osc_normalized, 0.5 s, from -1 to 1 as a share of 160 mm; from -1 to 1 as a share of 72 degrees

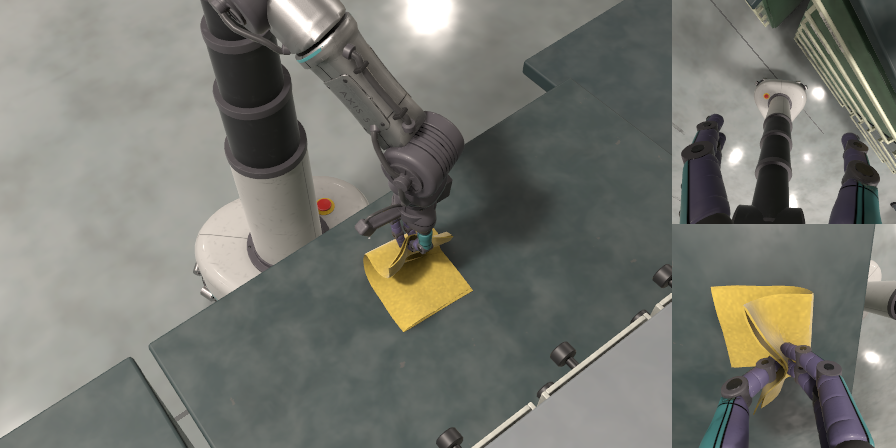R 316 -409 949, -8 8 -99, -68 72 11, 0, tips 0 -5 97, 8 3 98, -8 2 98. L 276 -9 1087, 0 0 -100, 0 -100 0, 83, tips 0 50 96, 8 -49 97, -8 -49 97. Camera 372 -890 1692, -16 55 -82, 98 17 -8

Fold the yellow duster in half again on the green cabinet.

[-0.177, 0.190, 0.051, -0.074, -0.067, -0.002, 1.00, 0.000, 0.000, 0.000, 0.000, 0.000, 0.000, 0.000, 0.000, 0.000, 0.000, 0.000, 0.000, 0.000, 0.000, 0.000, -1.00, 0.000, 0.000, 0.000, 0.000, 0.000, 0.000, 0.000, 0.000, 0.000]
